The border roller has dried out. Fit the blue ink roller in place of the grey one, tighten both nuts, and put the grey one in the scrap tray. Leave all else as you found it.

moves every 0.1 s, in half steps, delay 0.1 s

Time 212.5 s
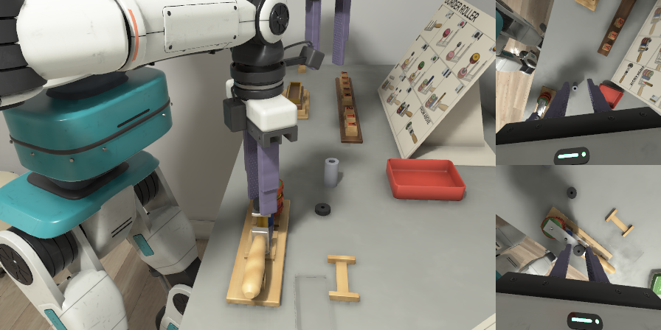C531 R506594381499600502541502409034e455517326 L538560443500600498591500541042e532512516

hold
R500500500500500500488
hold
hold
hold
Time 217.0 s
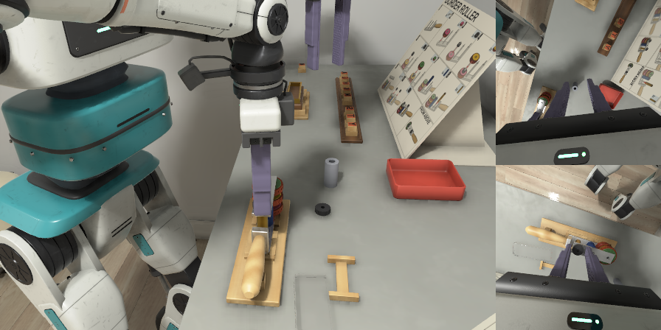C531 R505594380500600499477501597033e455505329 L538561443500600498591500541042e532512516

R500502498500384500500
R500502500500382500500
R500500500500382500500
R500500500500382500500e499514494
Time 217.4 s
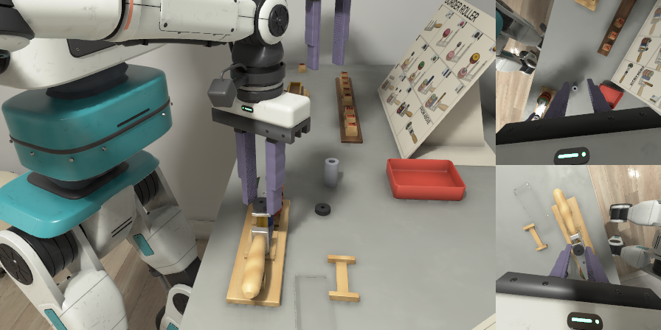C531 R506594380501600500410501543033e455510327 L538560443500600498591500541042e532512516

R500500500500384500500
R500500502500384500500
R500500500500382500500e502512498
R500500500500382500500
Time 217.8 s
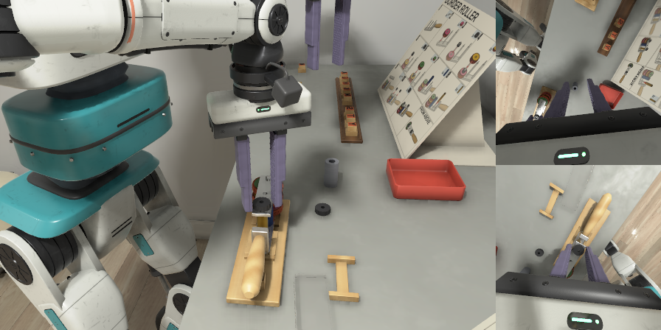C531 R506594380501600501410501457033e455512327 L538560443500600498591500541042e532512516

R500500500500382500500
R500500500500384500500e500508498
R500500500500392500486
R500498500500432500500
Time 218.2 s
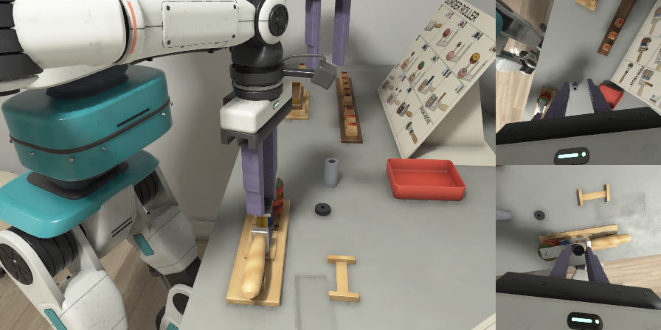C531 R506594380500600502476502403033e455515326 L538561443500600498591500541042e532512516

R500500500500476500500
hold
hold
R500500500
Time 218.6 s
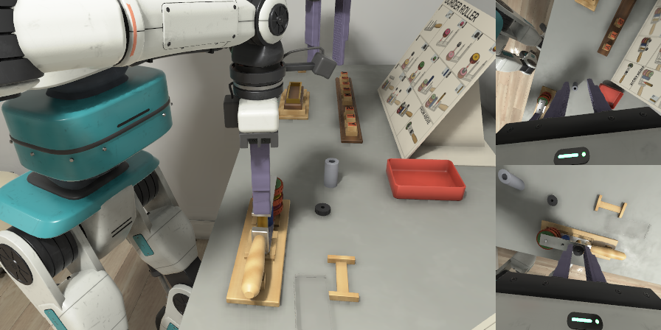C531 R506594380500600502496502400025e455515326 L538560443500600498591500541042e532512516

R500500500500508500500
R500500500500546500500
R500502500500586500500
R500502500500602500500
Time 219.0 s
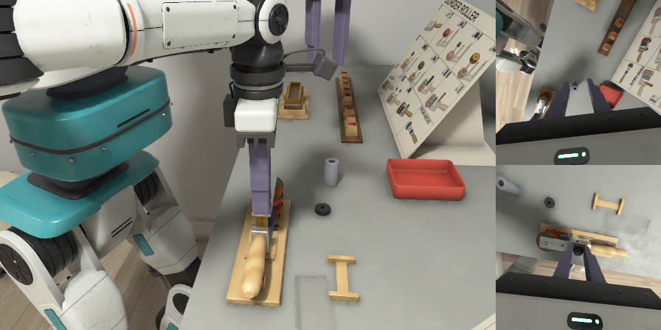C531 R506594380500600502472502404025e455515326 L538560443500600498591500541042e532512516

R500502500500606500500e500486504
R500502500500606500500
R500502500500606500500
R500502502500606500500e501486506
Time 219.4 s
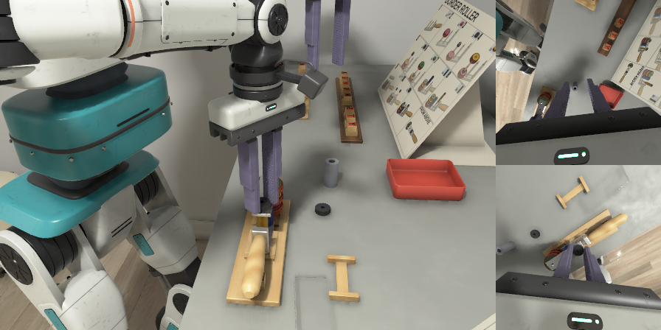C531 R506594380501600501412502453025e455512327 L537560443500600498591500541042e532512516

R500502502500608500500
R500502502500608500500
R500502502500606500500
R500502502500606500500e501484506
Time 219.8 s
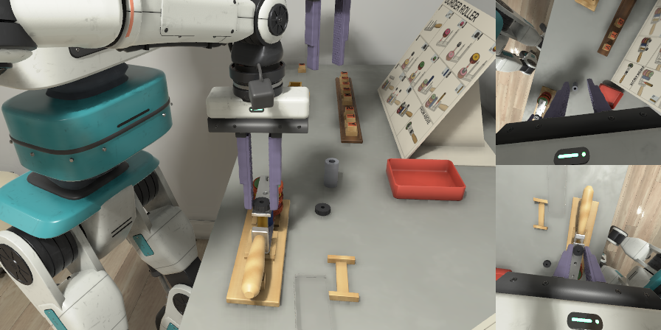C531 R506594380501600499405501532025e455509328 L537560443500600498591500541042e532512516

R502502502500606500500
R502502502502606500500
R500502500502606500500e497480506
R500502500500608500500
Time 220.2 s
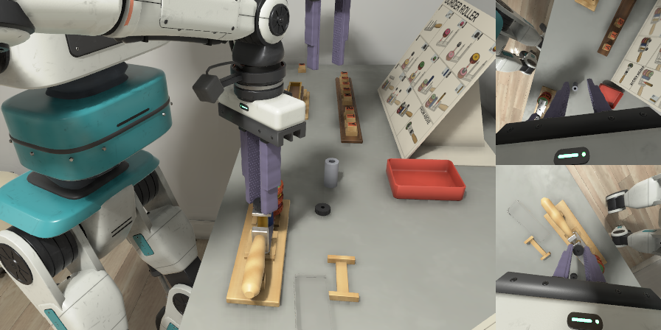C531 R505594380500600499458501591025e454505329 L537560443500600498591500541042e532512516

R500502502500608500500
R500502502500606500500
R500502500500602500500
R502500500500586500500
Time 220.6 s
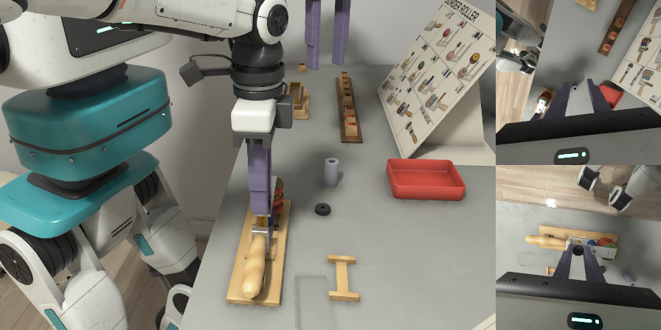C531 R505594381500600499537501593025e454501331 L537560443500600498591500541042e532512516

R502500500500566500500
R502500500500556500500
R502500500500556500500e499482510
R502500500500556500500
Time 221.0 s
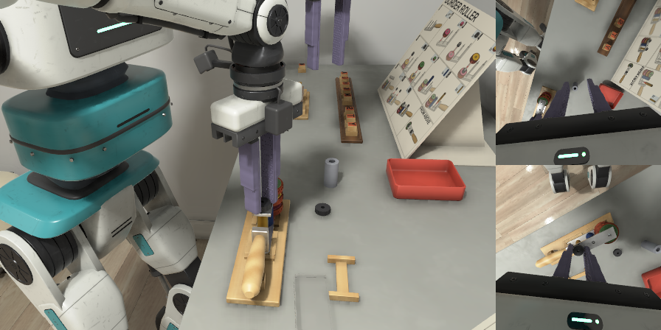C531 R505594381499600499577501564025e454498333 L538560443500600498591500541042e532512516

R500500500500552500500
R500500498500532498500
R502500498500512498500
hold
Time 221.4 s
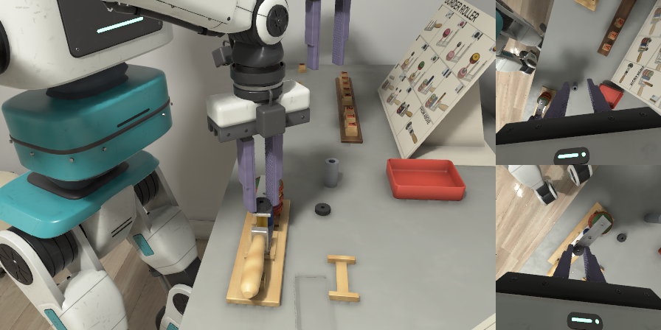C531 R505594381499600500592501539025e454496333 L538560443500600498591500541042e532512516

hold
R502500500500502500516
hold
hold
